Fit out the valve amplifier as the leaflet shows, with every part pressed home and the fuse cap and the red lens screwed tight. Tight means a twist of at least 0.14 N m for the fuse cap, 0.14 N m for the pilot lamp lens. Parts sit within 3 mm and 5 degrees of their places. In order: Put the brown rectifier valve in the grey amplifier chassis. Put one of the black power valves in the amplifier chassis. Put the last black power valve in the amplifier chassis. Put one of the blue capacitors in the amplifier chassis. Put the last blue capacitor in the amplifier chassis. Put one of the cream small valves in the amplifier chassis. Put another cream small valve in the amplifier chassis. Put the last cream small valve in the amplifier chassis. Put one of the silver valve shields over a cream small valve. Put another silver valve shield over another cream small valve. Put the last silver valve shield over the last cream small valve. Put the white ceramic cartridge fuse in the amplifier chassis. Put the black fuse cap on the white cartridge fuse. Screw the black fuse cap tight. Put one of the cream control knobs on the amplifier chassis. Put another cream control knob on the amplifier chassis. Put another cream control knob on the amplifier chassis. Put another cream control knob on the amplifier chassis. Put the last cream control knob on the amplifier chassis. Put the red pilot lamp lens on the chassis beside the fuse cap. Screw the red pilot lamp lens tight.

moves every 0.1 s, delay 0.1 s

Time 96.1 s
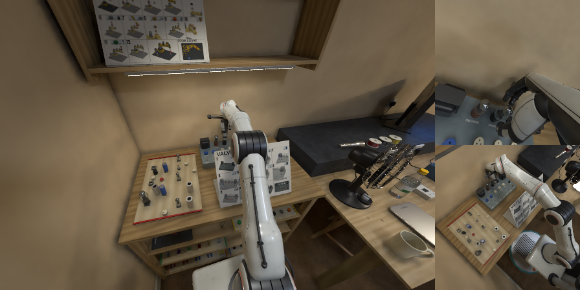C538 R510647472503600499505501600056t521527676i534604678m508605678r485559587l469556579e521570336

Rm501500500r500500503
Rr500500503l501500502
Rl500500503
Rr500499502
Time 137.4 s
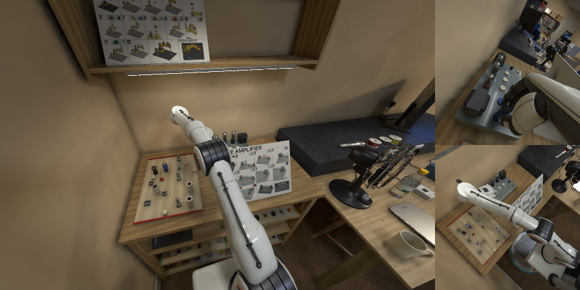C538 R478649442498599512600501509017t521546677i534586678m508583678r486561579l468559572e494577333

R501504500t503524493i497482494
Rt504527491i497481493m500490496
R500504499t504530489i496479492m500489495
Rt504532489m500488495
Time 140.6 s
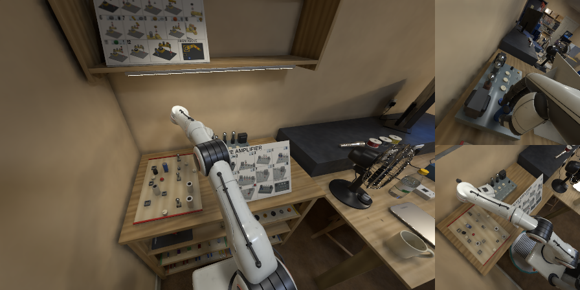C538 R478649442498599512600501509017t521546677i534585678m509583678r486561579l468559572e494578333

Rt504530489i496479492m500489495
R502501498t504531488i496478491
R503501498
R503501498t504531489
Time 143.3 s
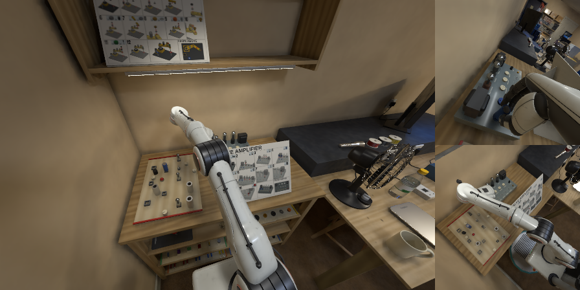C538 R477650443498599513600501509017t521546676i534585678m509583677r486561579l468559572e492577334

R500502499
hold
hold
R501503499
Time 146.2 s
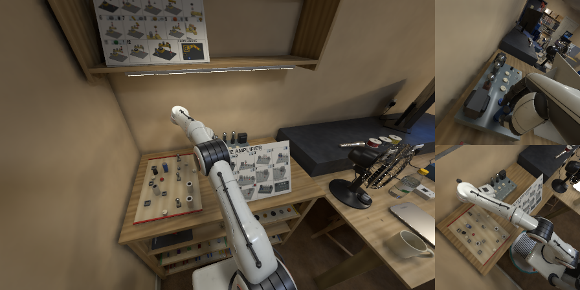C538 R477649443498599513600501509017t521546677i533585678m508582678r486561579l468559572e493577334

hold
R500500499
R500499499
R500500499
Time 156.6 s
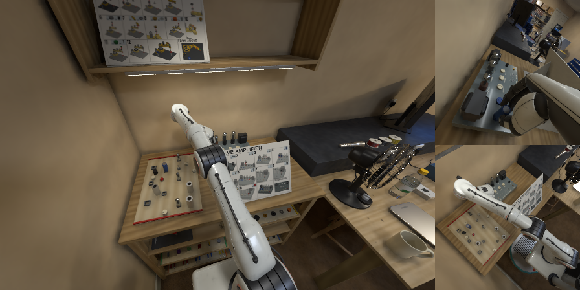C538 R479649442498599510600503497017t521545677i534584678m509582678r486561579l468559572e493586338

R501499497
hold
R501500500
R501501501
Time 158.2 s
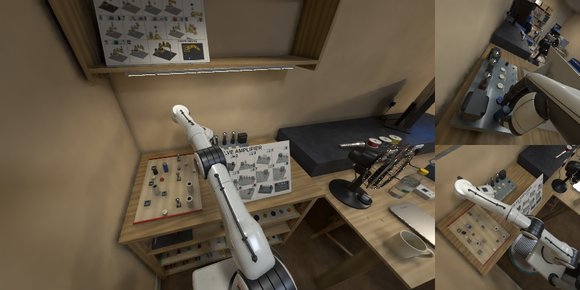C538 R478652443498600509600502496017t522545677i534584678m509582677r486561579l468559572e491588340

R501508499
R501509499
R501510499
R501511498
R501499500500500500500t503533488i497483494m499487494
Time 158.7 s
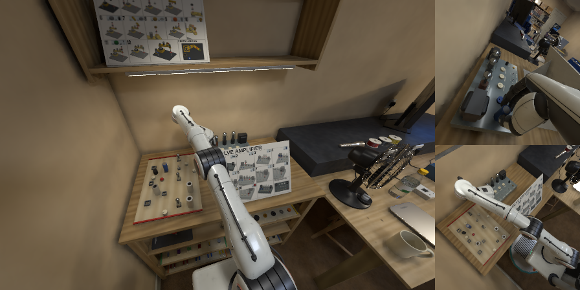C538 R480654443498600509600502496017t521545677i534584678m509582677r486561579l468559572e493591340

R501499500
hold
hold
hold
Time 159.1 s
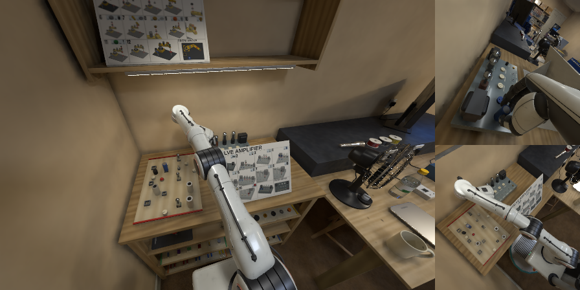C538 R479652442498600509600502495017t521545677i534585678m508582677r486561579l468559572e492590339

R501499499
R501498499
R502497499t504530489i497484494m500488494
Rt503523493i497487496m500492496
Rt503525492i497486495m500491495
Rt503528491i497484495m500489495
R501497499t504531489i497483494m500488494
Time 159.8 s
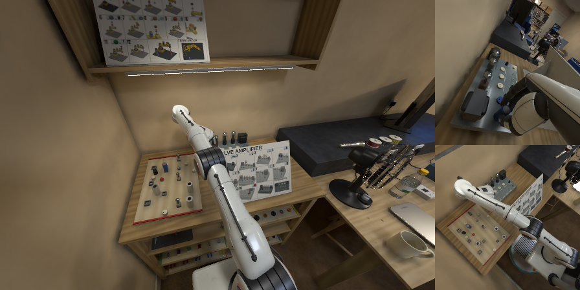C538 R479652442498600509600502495017t521545677i534585678m508582677r486561579l468559572e492589339

Rt504533488i496482493m499487493
hold
hold
R501499498
hold
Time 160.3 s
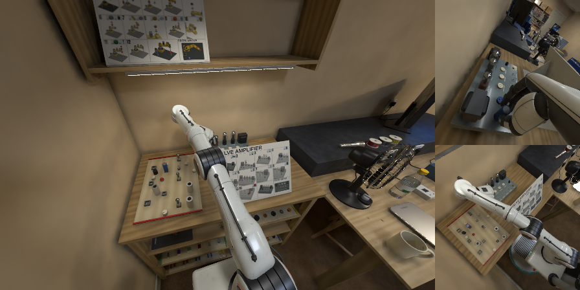C538 R479652442498600509600502495017t521545677i534585678m508582677r486561579l468559572e492589339

hold
hold
R501499499
hold
hold
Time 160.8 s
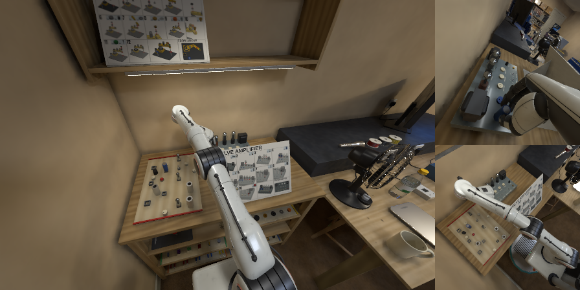C538 R479652442498600509600502495017t521546677i534585678m508582677r486561579l468559572e492589339

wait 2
Rt502517495i498491497m500494497
Rt499500500i500499500m500499500
Rt500499500i500501500m500501500
Rt500498500i500501500m500502500
Rt500499500i500502500m500502500
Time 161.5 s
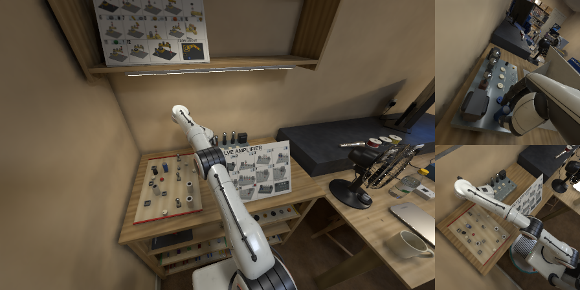C538 R479652442498600509600502495021t521543677i534587679m508583677r486561579l468559572e492589339

Rt500498500i500503500m500503500
Rt501493499i499509499m500510500r500498505l501498504
Rt501490499i499511499m501513500
Rt501494500i500508500r500496506l501497508
Rr500498507l500499505
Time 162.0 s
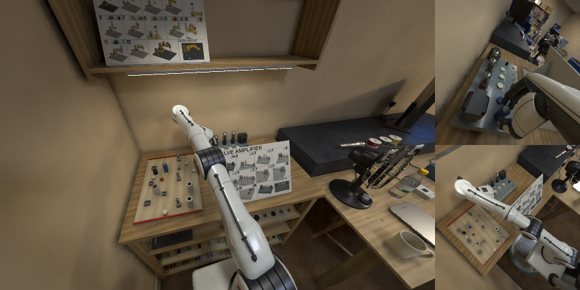C538 R479652442498600509600502495036t521537676i533595678m508593677r486559583l469558575e492589339

Rr500500506l500499503
Rr500500506l501500502
Rr500500503l501500502
Rr500500503l501500502
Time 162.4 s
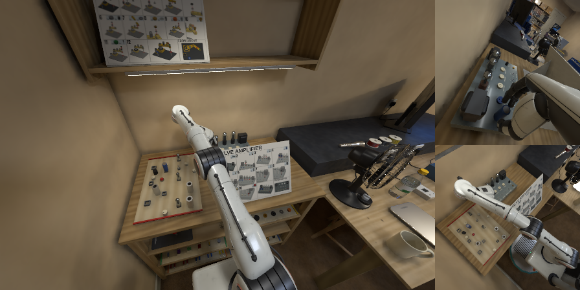C538 R479652442498600509600502495043t521534677i534598678m509598677r486557590l469556580e492589339

Rl500500503
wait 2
Rl501499501
hold
R501499498
hold
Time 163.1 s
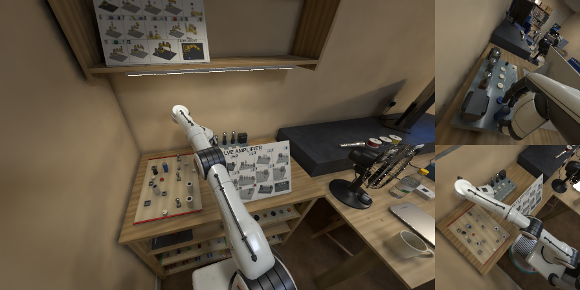C538 R479652442498600509600502495043t521534677i534598678m509598677r486557594l470555585e492589339

hold
hold
R501494499
R501487499
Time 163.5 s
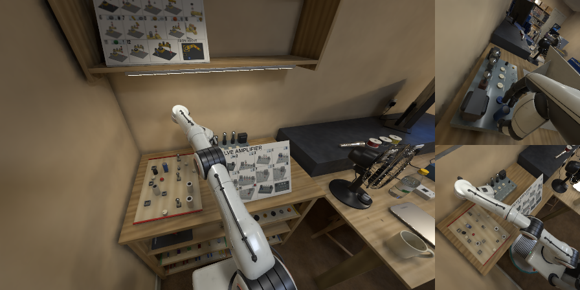C538 R479652442498600509600502495043t521534677i534598678m509598677r486557594l470555585e492589339

R501478499
R501473499500499500500
R498476497500495500500
R495482495500491500500
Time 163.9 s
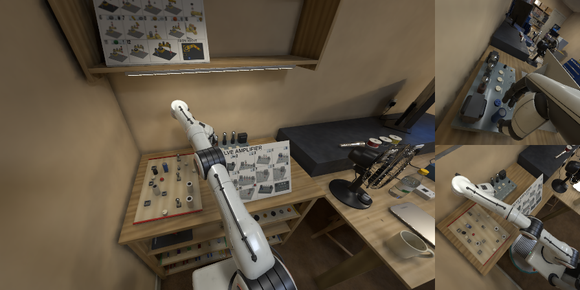C538 R479644442498600509600502496043t522534677i534598678m509598677r486557594l470555585e492589339

R491490494500488500500
R490496494500486499500
R489499493500485499500
R489498492500485500500
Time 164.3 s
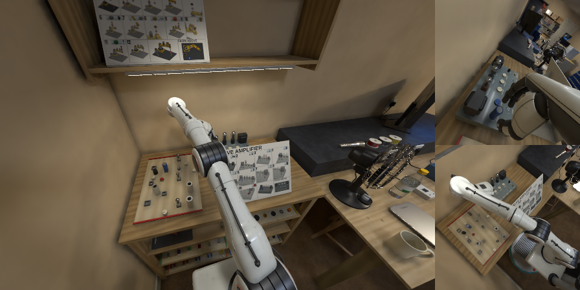C538 R475640440498600508599501513043t522534677i534598678m509598677r486557594l470555585e493578333

R489498492500485500500
R489498492501485500500
R489498493501485500500
R489498493500485500500
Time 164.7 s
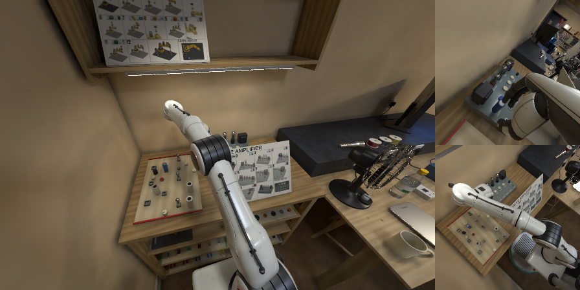C538 R470640437497600507594501535043t522534677i534598678m509598677r486557594l470555585e494568325

R489499493500484500500
R489499492500484500500
R490498492500485500500
R489498493500485500500
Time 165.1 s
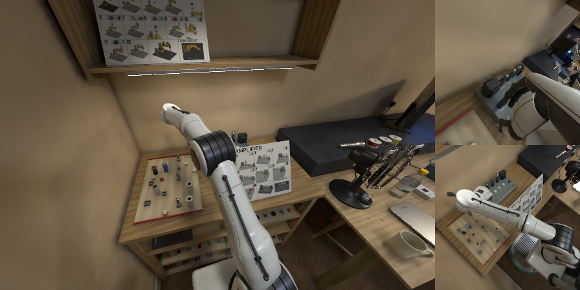C538 R464640434496600505583500556043t522534677i534598678m509598677r486557594l470555585e496561319

R489498493500485500500
R489498492500485500500
R489499492500485501500
R489499493501485501500
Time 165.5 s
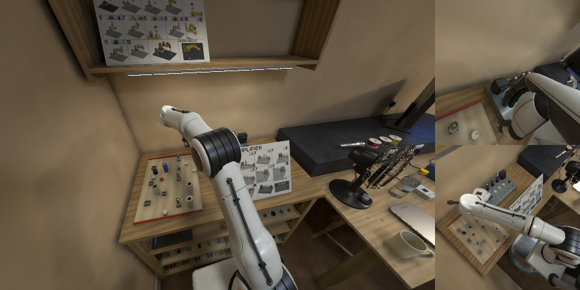C538 R459639431496600504568500574043t522534677i534598678m509598677r486557594l470555585e498556314

R489499493501485500500
R489498493500485500500
R490498493500485500500
R490498493500484500500
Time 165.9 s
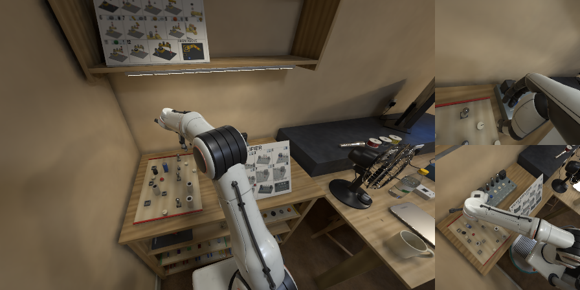C538 R453639428495600503549500587043t522534677i534598678m509598677r486557594l470555585e500552310

R489498493500485500500
R489498493500485501500
R490499493500485501500
R491499494500485500500
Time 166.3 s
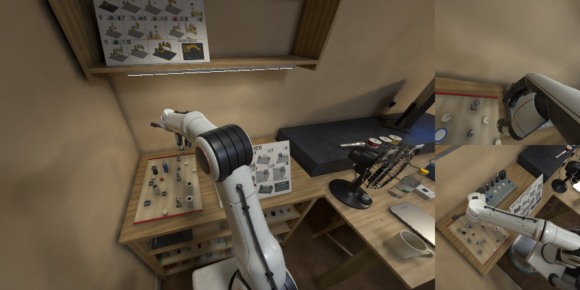C538 R448639425496600502527500596043t522534677i534598678m509598677r486557594l470555585e502550306

R490500495500485500500
R489501494500485500500
R490501494500485501500
R490500495500485501500
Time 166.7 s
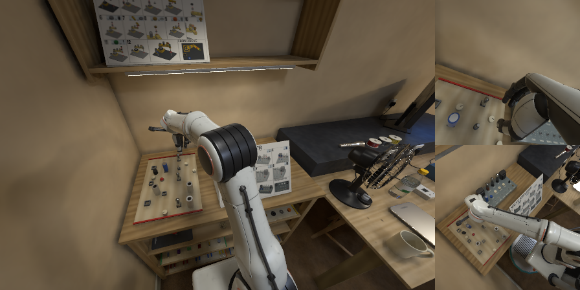C538 R443640423497600501504500600043t522534677i534598678m509598677r486557594l470555585e503548305

R491501495500485500500
R490501494500485500500
R490501494500485501500
R490500495500485501500
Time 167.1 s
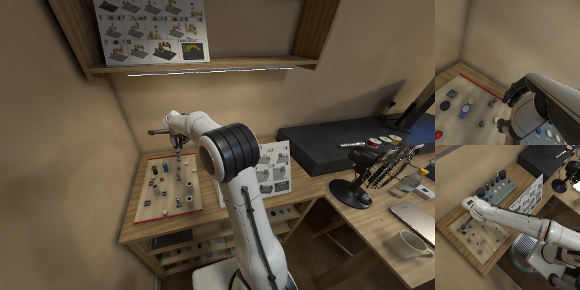C538 R439641421497600500484500599043t522534677i534598678m509598677r486557594l470555585e504548305

R489501495500484500500
R489501495500484500500
R489501495500485501500
R490501495500485501500
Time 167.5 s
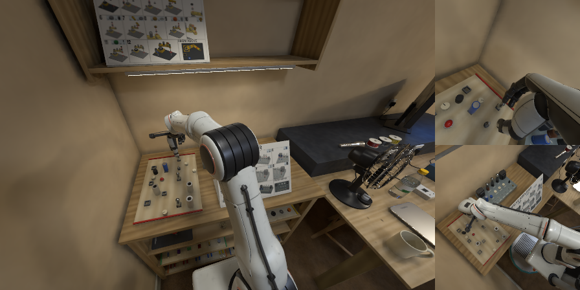C538 R433641418499600500458500591043t522534677i534598678m509598677r486557594l470555585e504549306

R490501494500485501500
R490501494500485501500
R490501495500485500500
R489501495500484500500
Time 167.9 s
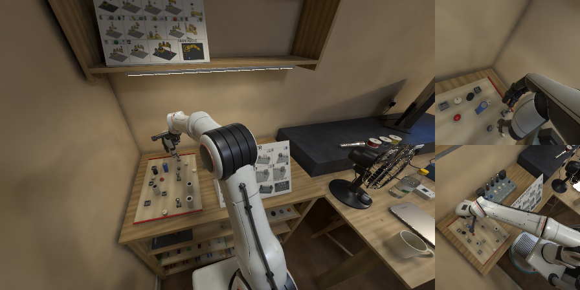C538 R428642416499600500439499579043t522534677i534598678m509598677r486557594l470555585e504550308

R489501494499484501500
R489501494499485501500
R489501495500485500500
R489502494500485500500
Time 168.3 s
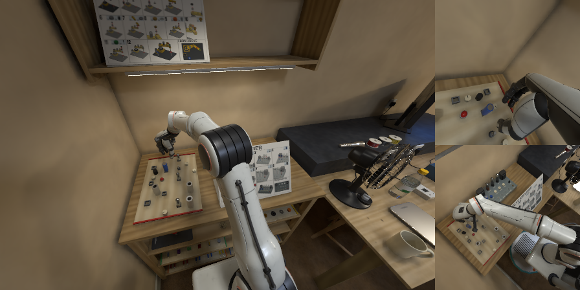C538 R424643414500600500424500565043t522534677i534598678m509598677r486557594l470555585e502552311

R490505494499485501500
R490508495499485501500
R491514496499486500500
R493519496499489500500
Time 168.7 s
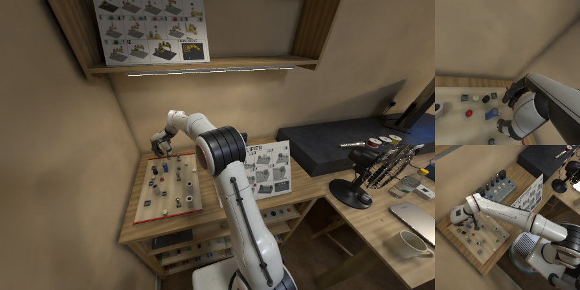C538 R418645412500600501410500543043t522534677i534598678m509598677r486557594l470555585e500556316

R496516497500492501500
R498510499500495501500
R500504499
hold
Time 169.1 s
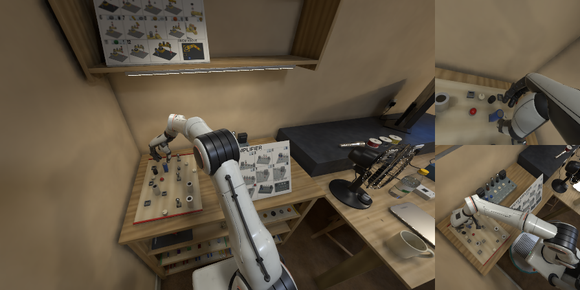C538 R416652411501600501405500530043t522534677i534598678m509598677r486557594l470555585e498560320

hold
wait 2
R501500500
R501502500
R501506499
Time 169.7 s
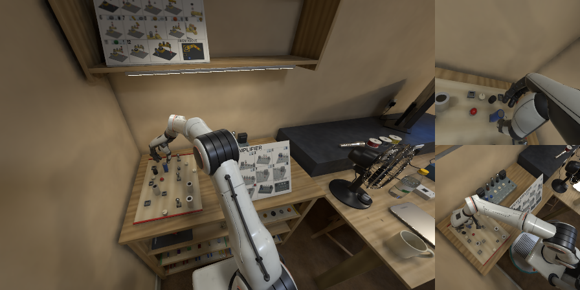C538 R416653411500600500405500530043t522534677i534598678m509598677r486557594l470555585e497561320

R501510499500500501500
R501513499
R501515499
R501514499
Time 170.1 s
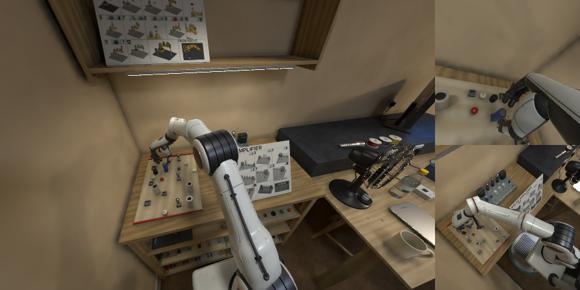C538 R415656411500600500405500530043t522534677i534598678m509598677r486557594l470555585e497562321

R501510499
R501506499
R501503499
R501501499
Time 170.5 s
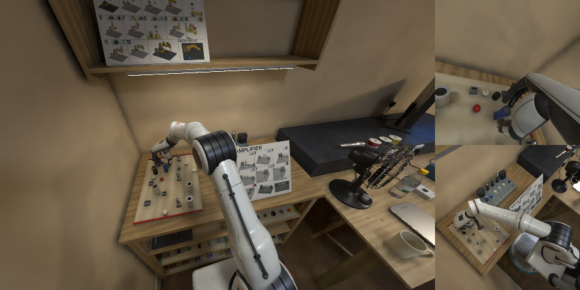C538 R415662411500600500405500530043t522534677i534598678m509598677r486557594l470555585e496563322

hold
hold
R501499500t500505500i500494500m500496501
hold
Rt500505500i500493500m500495500
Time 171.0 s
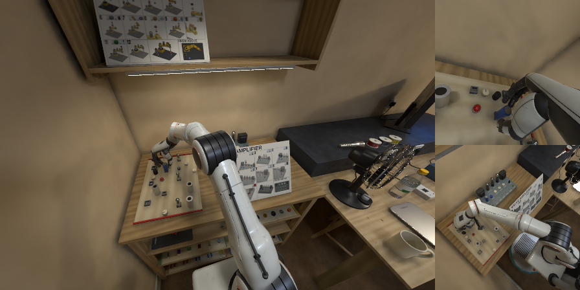C538 R415663411500600500405500530041t522535677i534597678m509597678r486557594l470555585e496563322

Rt500504500i500493500m500494500
Rt500504500i500494500m500494500
Rt500504500i500493500m500495500
Rt499504500i500493500m500494500
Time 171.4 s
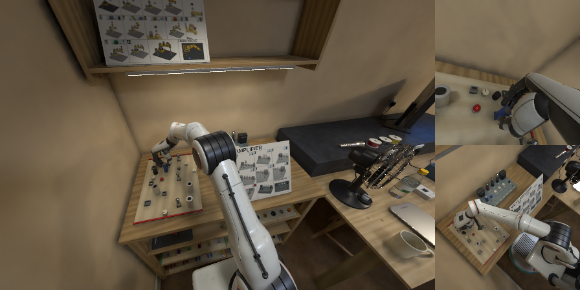C538 R415663411500600500405500530026t522541677i534588679m509590678r486557594l470555585e496563322

Rt499505500i500493500m500494500
Rt500501499i499497499m500499499
Rt501506498i499497498m500499498r500500498l500501498
Rt501507498r500500496l501500496
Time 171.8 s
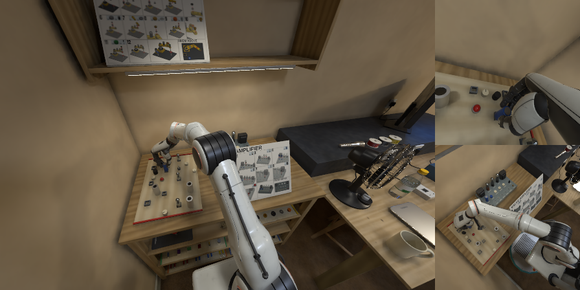C538 R415663411500600500405500530020t521542677i534583679m509585679r486557594l470555585e496563322

Rr500500496l501500496
Rr500500496l501501496
Rt501505499m500498499r500500496l500501497
hold
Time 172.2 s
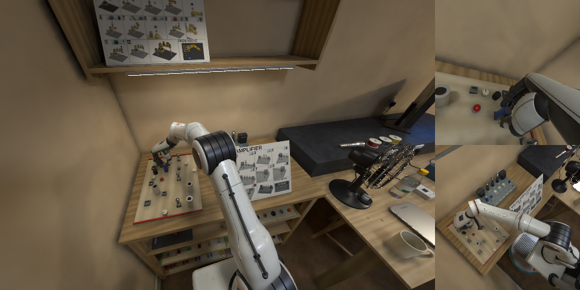C538 R415663411500600500405500530020t521544676i534584678m509586678r486557589l471556580e496563322

Rt502512497i498493498m500494498r499501497l500501498
R501497499t502523493i497488496m499489496l500501498
R501495499t503532489i497483494m499485494r500501497l500501497
R502494499r500501496l500501497
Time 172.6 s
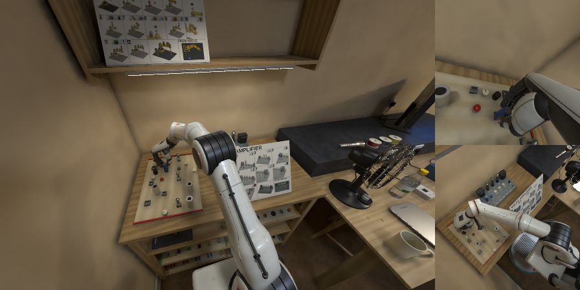C538 R415663411500600500405500530019t522544676i534583678m509586677r486558586l470557578e496563322

R502492500l500501497
R501490500t504531489r500501497
R501483499r500502498l500501498
R501474499
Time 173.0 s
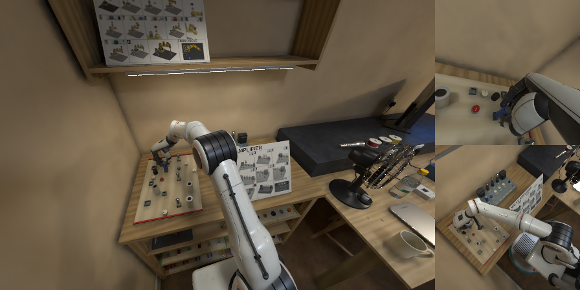C538 R415660411499600500405499530017t521546676i535582678m508585677r486559581l469559574e497562321

R503468500500501500500
R506469501500503500500r499501499
R513475502500507500500
R520485504500511500500
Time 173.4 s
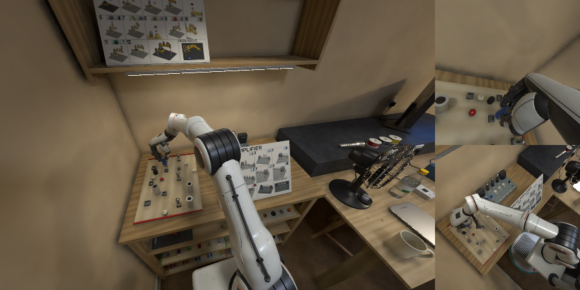C538 R416650411499600500405499532017t522546676i535582678m508585678r486560580l469559573e499559318

R524492505500514500500
R526494505500515499500
R526494505500515499500
R526495506500515500500
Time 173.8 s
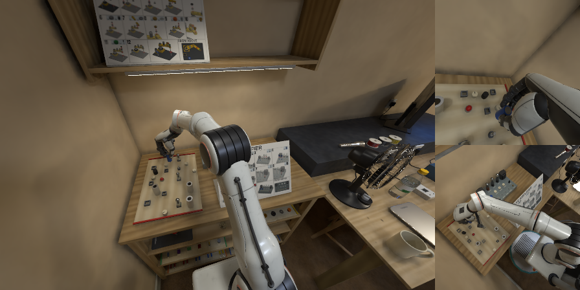C538 R425644414500600500414499550017t522546676i535582678m508585678r485561580l469559572e503553313

R526495506500515499500
R525495506501515499500
R524495506501514499500
R525495506500515499500
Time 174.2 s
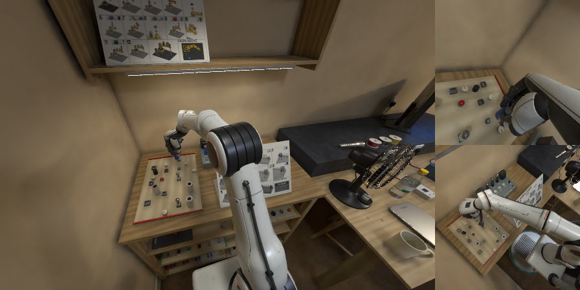C538 R436642417499600500427499569017t522546676i535582678m508585678r485561580l469559572e507549309

R526495506500515499500
R526495505501515499500
R527496505501515499500
R527497506500515499500
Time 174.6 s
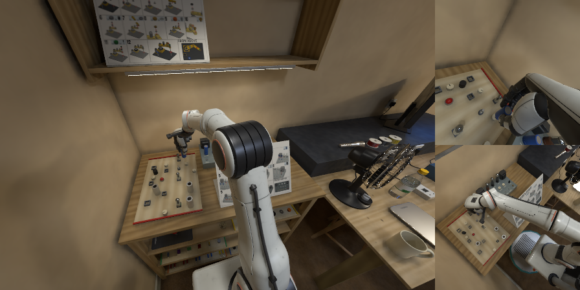C538 R447641419499600500445499583017t522546676i535582678m508585678r485561580l469559572e510546305

R529498507500515499500
R529499507500515499500
R529499506500515499500
R529499507500515498500
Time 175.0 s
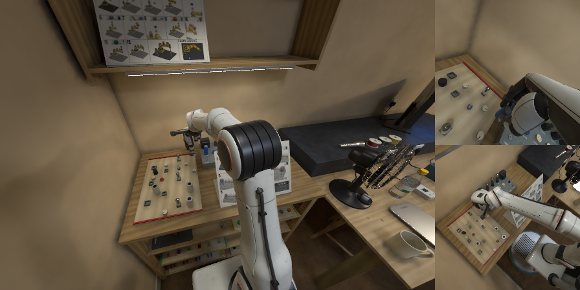C538 R457640422499600500463499593017t522546676i535582678m508585678r485561580l469559572e513545302

R529499507500515498500
R529499507500515499500
R529499507500515499500
R529499508500515499500
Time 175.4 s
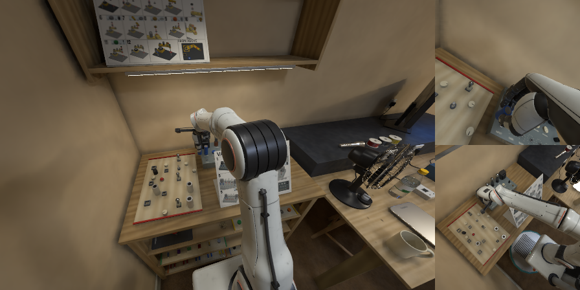C538 R471640426499600500487500599017t522546676i535582678m508585678r485561580l469559572e515544302

R529499508501515499500
R529499507500515498500
R527500509500514498500
R524500514500512499500
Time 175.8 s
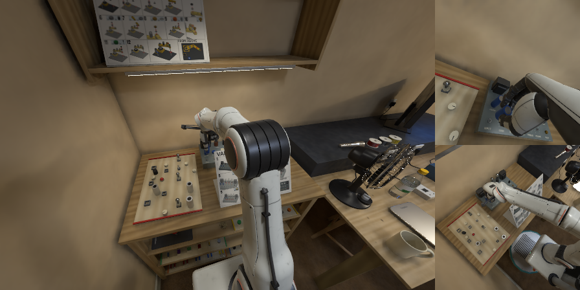C538 R483640429500600500510500599017t522546676i535582678m508585678r485561580l469559572e516544302

R519501522500509499500
R512502531
R506507531
R503512524
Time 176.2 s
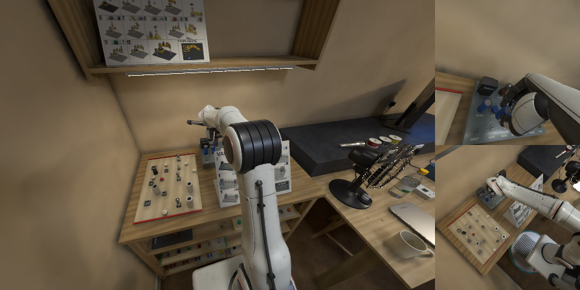C538 R491641439500600500523500597017t522546676i535582678m508585678r485561580l469559572e515548310

R501513512
R501511504
R501507500
hold
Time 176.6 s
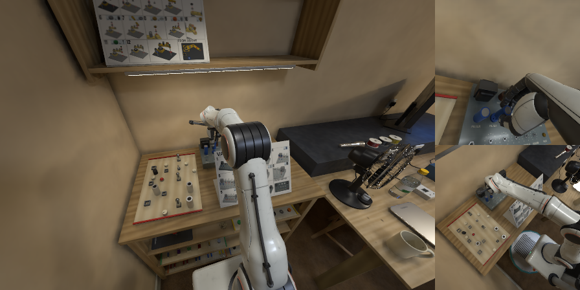C538 R492646446500600499523501597017t522546676i535582678m508585678r485561580l469559572e514553317

R500499499
hold
hold
hold
